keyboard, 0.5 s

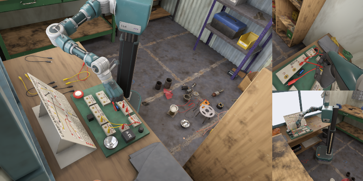R 7 874 702, 1 100 1, 77 0 -64, 0, tips 17 42 107, 20 51 108, 6 45 63, -10 43 56, -22 42 51. Base. Camera 1791, 10 74 67, 99 -14 0

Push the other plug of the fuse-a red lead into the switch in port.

> a6 r7 w7 e5
